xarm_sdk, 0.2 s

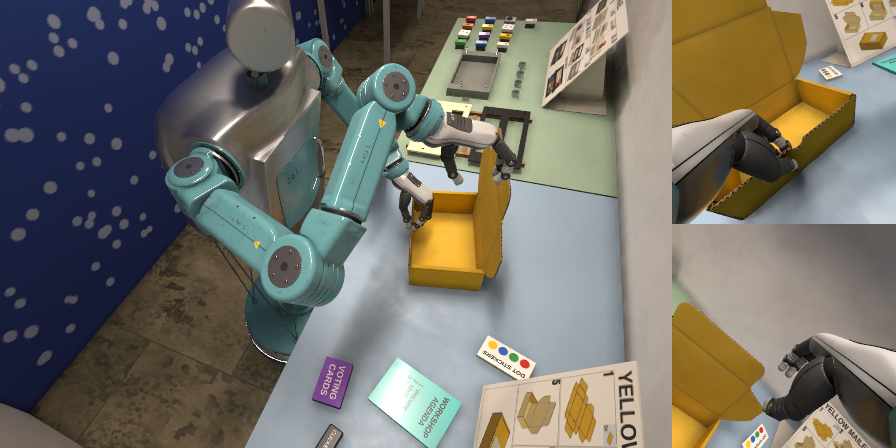R 560 -75 1129, 25 5 -97, 94 20 26, 46, tips 15 17 124, 21 77 125, 4 77 125. L 430 32 833, 1 -34 -94, -100 -3 0, 0, tips 16 -39 124, 22 -52 125, 3 -49 124. Base. Camera 577 -598 1590, -33 57 -75, 91 39 -11
right.set_servo_cartesian([559.7, -75.4, 1128.9, 165.0, 0.1, 102.1])
right.set_gripper_position(404)
right.move_thumb(15.1, 16.6, 124.3)
right.move_index(21.1, 77.2, 125.0)
right.move_middle(4.0, 77.3, 125.0)
left.set_servo_cartesian([430.3, 31.6, 833.3, 179.9, -19.9, -87.9])
left.set_gripper_position(0)
left.move_thumb(15.8, -39.1, 124.0)
left.move_index(22.1, -52.0, 124.8)
left.move_middle(2.5, -49.4, 124.2)
base.move(0.0, 0.0, 0.0)

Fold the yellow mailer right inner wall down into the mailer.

right.set_gripper_position(406)
right.move_thumb(15.2, 16.7, 124.1)
right.move_index(21.0, 77.6, 125.0)
right.move_middle(4.0, 77.2, 125.0)
left.set_servo_cartesian([430.1, 31.7, 833.2, 179.9, -19.9, -91.5])
left.move_thumb(17.7, -70.1, 108.1)
left.move_index(19.8, -36.5, 117.5)
left.move_middle(4.5, -40.1, 119.0)
